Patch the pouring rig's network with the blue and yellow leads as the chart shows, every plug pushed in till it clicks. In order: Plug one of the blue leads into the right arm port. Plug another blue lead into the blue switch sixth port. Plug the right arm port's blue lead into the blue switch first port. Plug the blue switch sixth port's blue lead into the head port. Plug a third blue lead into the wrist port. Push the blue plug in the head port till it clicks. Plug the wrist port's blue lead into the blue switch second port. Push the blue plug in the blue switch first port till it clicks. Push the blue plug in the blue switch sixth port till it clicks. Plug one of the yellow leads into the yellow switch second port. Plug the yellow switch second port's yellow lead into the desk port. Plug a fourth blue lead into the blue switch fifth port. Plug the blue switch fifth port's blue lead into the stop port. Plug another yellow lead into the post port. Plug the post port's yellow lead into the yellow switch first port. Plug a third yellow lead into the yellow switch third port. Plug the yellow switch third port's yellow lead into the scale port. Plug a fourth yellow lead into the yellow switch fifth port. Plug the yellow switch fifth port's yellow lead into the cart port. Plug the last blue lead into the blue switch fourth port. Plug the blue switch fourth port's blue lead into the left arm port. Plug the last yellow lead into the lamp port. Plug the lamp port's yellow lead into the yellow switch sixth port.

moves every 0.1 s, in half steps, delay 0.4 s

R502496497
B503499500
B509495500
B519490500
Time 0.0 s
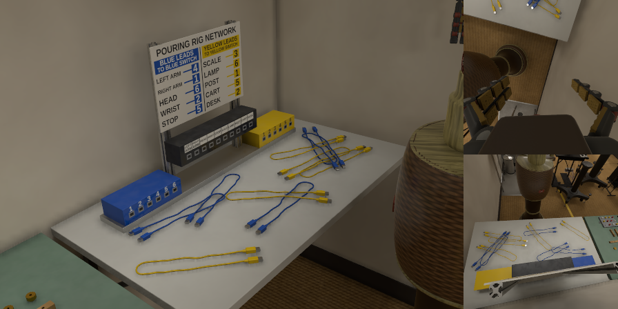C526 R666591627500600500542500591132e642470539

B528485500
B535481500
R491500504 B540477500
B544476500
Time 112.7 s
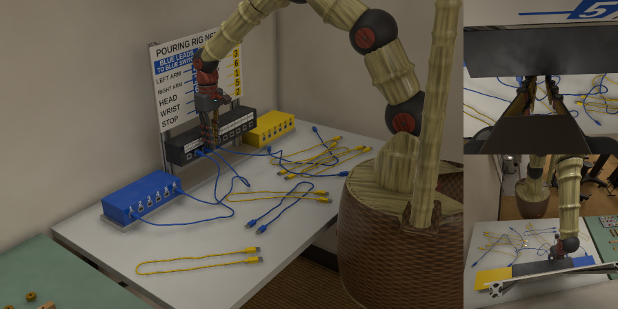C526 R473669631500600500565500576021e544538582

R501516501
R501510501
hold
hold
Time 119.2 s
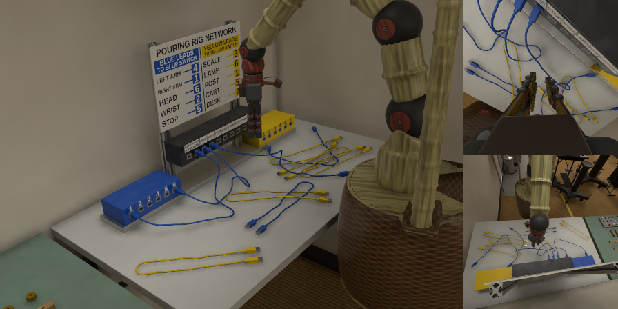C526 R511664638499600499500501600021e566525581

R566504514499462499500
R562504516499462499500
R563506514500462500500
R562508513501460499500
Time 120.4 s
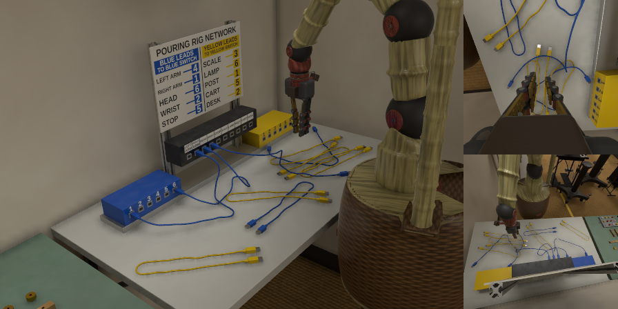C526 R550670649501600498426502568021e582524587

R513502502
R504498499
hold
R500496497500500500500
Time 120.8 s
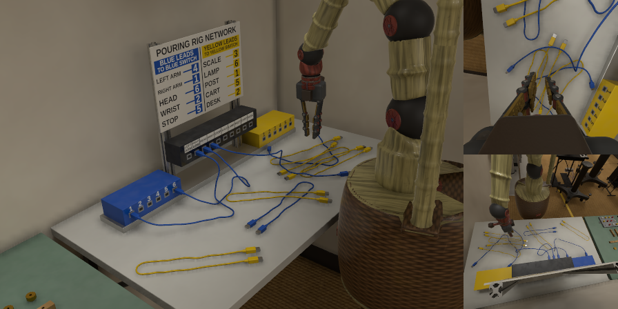C526 R560674652502600497412503547021e585525591

hold
hold
hold
hold
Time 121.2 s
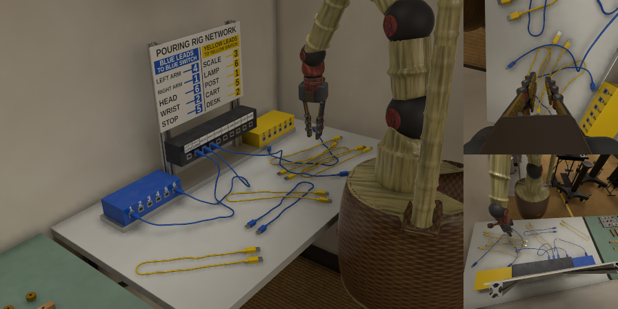C526 R562675652503600498410504542021e586526591

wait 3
R503498494500514500500
R506500492501532501505
R509504489501550501500
R512504489501560501500
R513506490501566501500
R513506490501568501505
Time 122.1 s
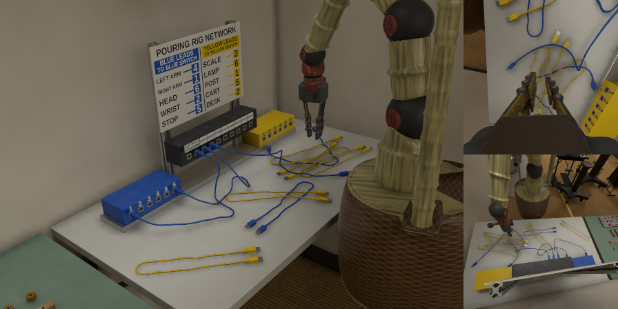C526 R562675652503600498412504548021e586526591

R513508488500568500500
R513506488501568499500
R513508488503566500500
R513508488503566500500
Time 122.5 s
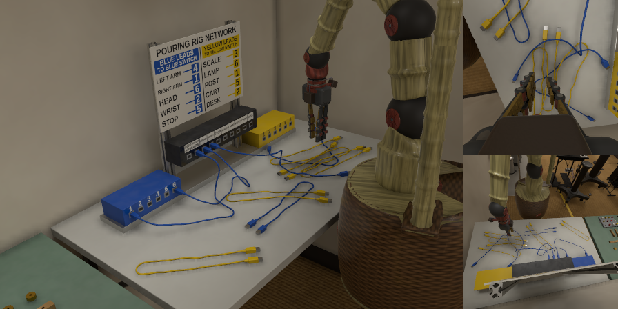C526 R564676651501600498440502580027e587526591

R513508488501568501503
R513508488500568500503
R513508488500568500496
R513510488501568499500
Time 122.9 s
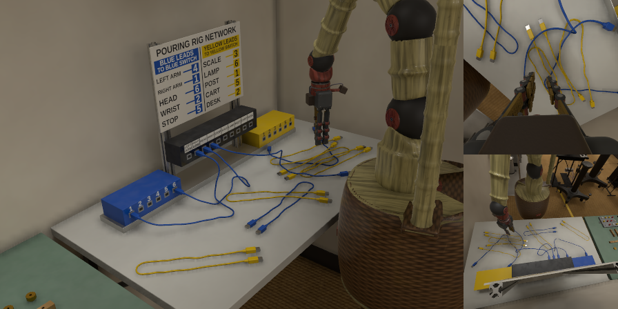C526 R567679649500600499484501599027e588526591

R513508488501568499500
R515510486500566500506
R513510488500566500500
R513512488500568500500
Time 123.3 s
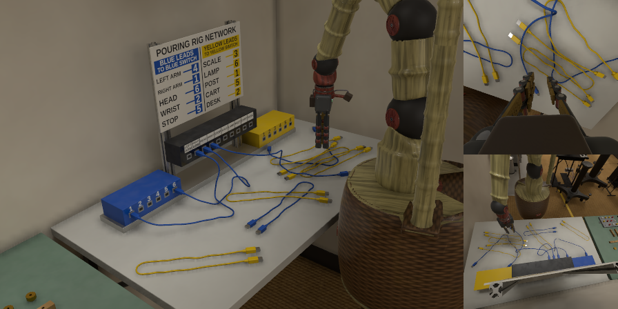C526 R569681647499600499532501595030e589526591

R515510486501568499500
R516510485500568500500
R517510483500568500500
R519510485500568500500
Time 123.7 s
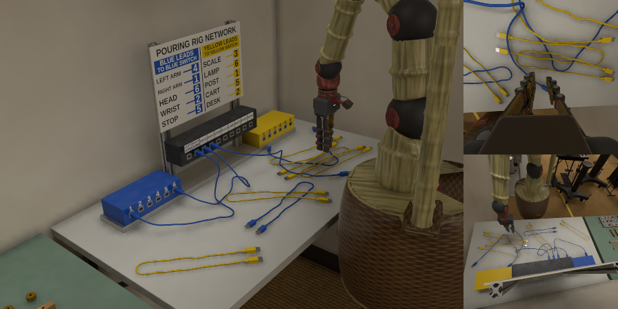C526 R572684645499600500572501570026e590527591

R519510482500566500500
R519512482500566500500
R520512481500568500500
R522512482501568499500
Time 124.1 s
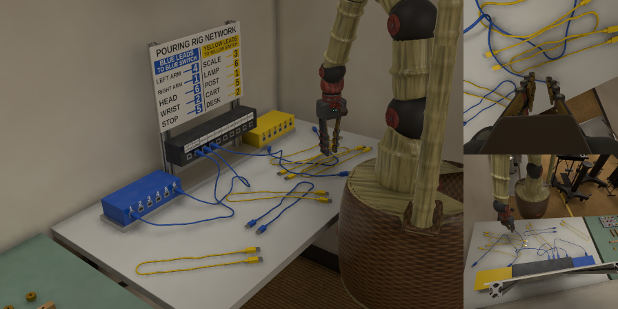C526 R575687643500600500596500528026e591528592

R520512484501568499500
R517514483500568500500
R516516485500568500500
R515516486500566500500
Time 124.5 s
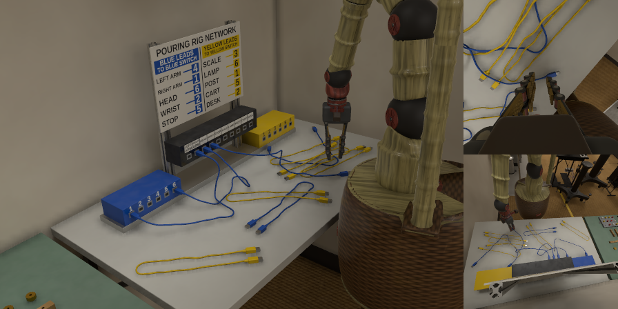C526 R579690640500600500598500481026e592528592

R512518489500566500500
R509518492500568500500
R506520494500568500500
R504522496501566499500
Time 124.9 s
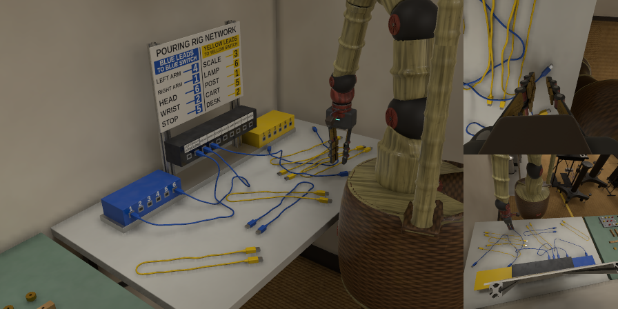C526 R583693637500600500578500437026e593530593

R502520496501552499500
R500514497501536501500
R500506497501520501500
hold
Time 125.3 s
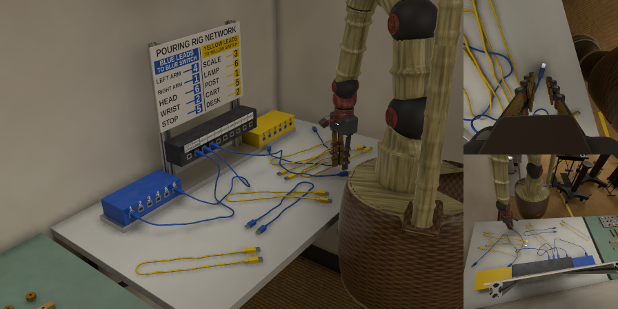C526 R585698636500600500540500409026e594532596

hold
hold
R501504499500504500500
R500510500500508500500
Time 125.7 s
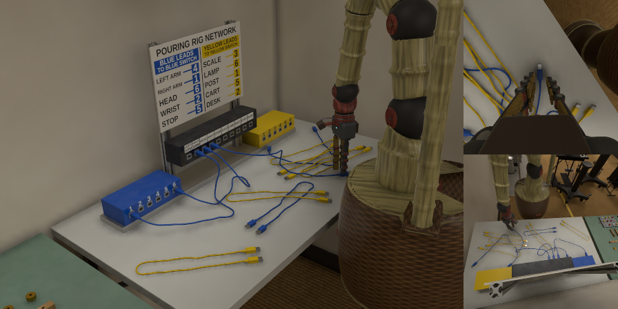C526 R585701636500600500518500402026e593535599

R500514497
R500512497
R502504493
hold
R502492493
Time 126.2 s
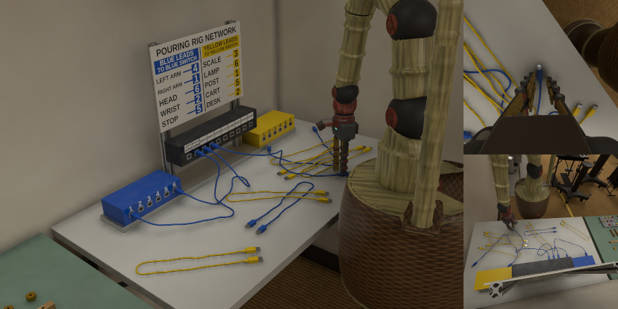C526 R585702636500600500516500401026e593536600

R502492493
R500490492
R500490492
R502492490
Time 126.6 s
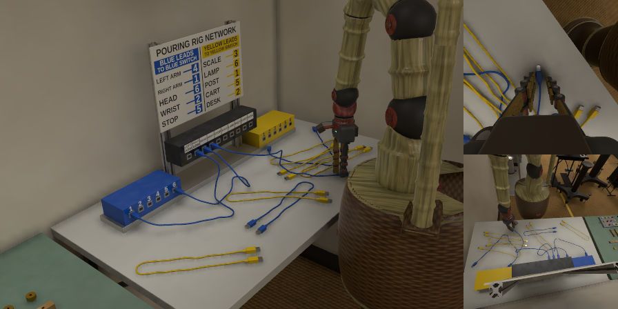C526 R585704635500600500515500401026e592537601

R502492490
R502494490
R502494490
R503494489
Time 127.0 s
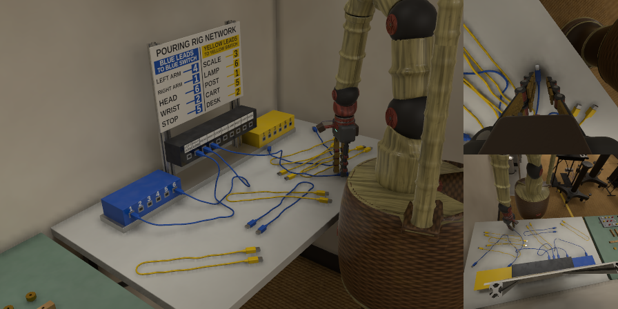C526 R585703634500600500515500401026e593536599

R503494489
R502496490
R502496490
R503496492
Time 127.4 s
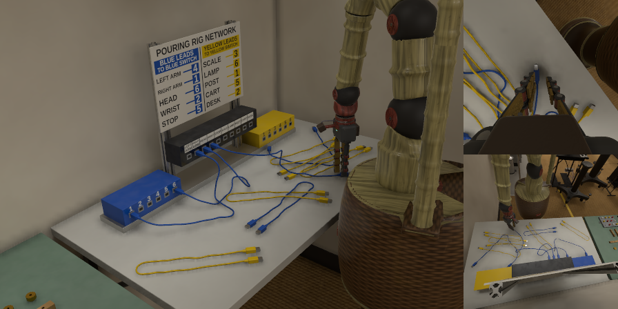C526 R585702632500600500515500401026e593535598

R503498492
hold
hold
hold
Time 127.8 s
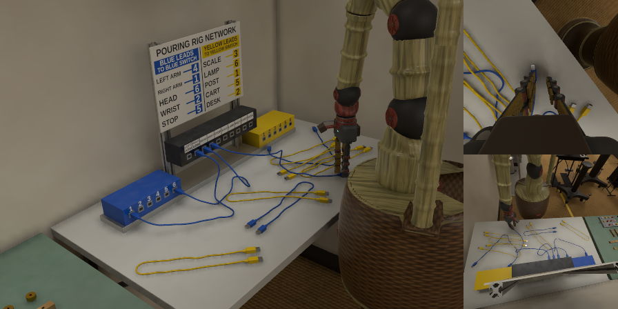C526 R585702631500600500515500401026e593534597

R501492499
R500490500500500500495
R500492506
R500496511500500500491
R501496516
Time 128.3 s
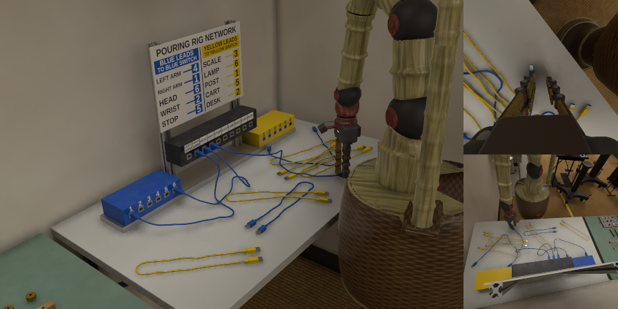C526 R586702630500600500515500401026e593534597

R501496516500500500486
R502498514
R501498513500500500495
R501498510
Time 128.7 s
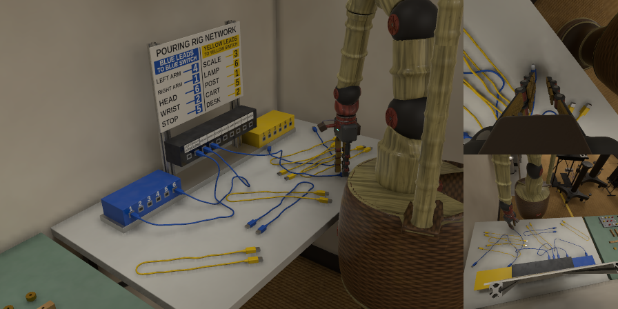C526 R586701631500600500515500401026e593534597

R501496507
hold
hold
hold
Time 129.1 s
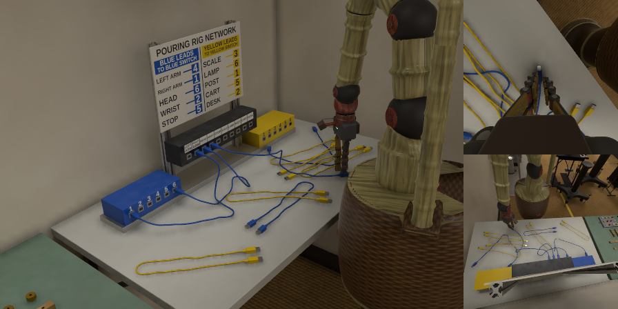C526 R586701635500600500515500401010e593535599

R501498499
R501502499
R500504497
R500506497
R501504499
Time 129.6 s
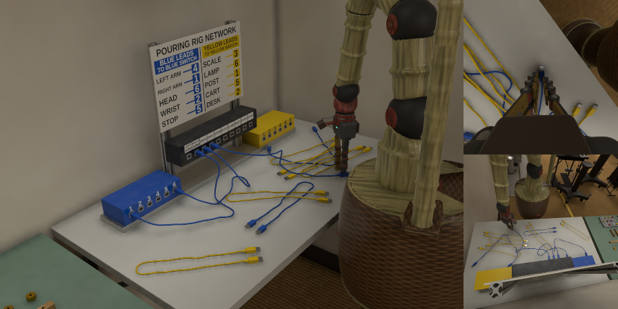C526 R586701636500600500515500401010e593535599

R502500496
hold
R503496492
R502496490
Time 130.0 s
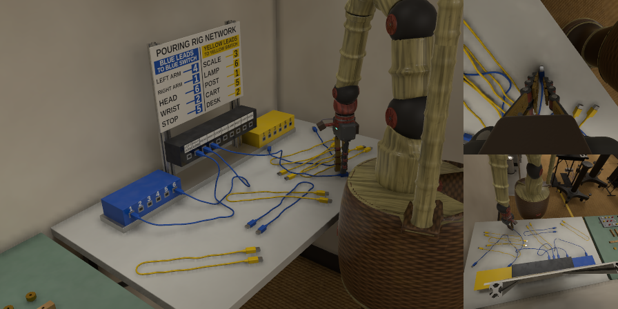C526 R586703636500600500515500401010e593536600

R502496487
R500496489
R503496489
R503498489
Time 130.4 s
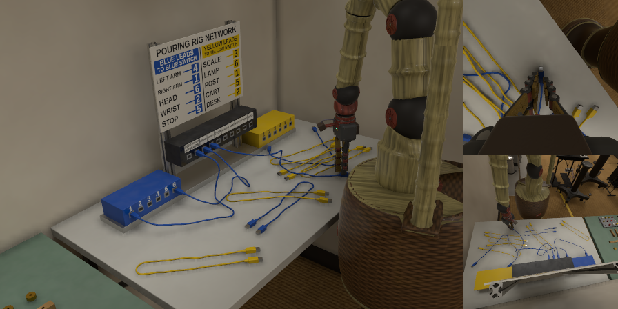C526 R586703635500600500515500401010e593536600

R502498487
R500498489
R502496490
R502494490
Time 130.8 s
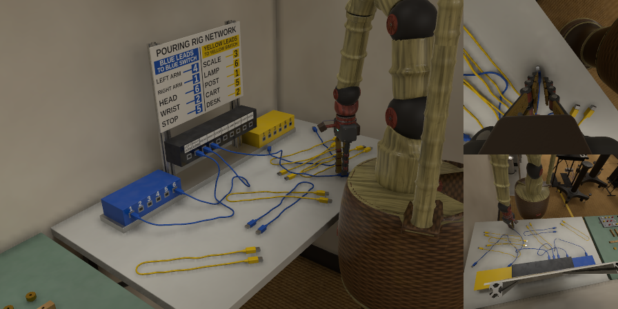C526 R586702633500600500515500401010e593535599

R503494492
R502496493
hold
hold
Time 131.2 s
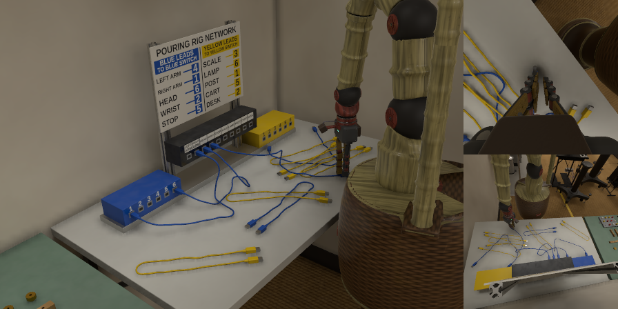C526 R586703632500600500515500401010e593535599

hold
R501494499
R501492499
R501492501
R500494503
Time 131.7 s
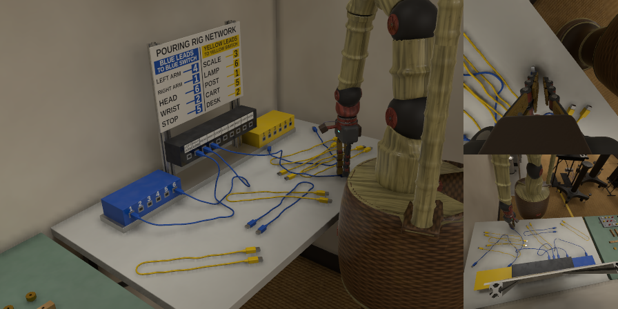C526 R586702631500600500515500401010e593535598

R498496507
R500496508
R501498507
R500498503
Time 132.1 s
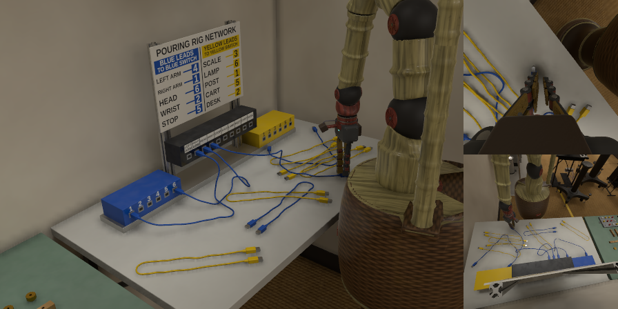C526 R587702631500600500515500401010e594534598

R500500500
R500502497
R500504497
R500504497
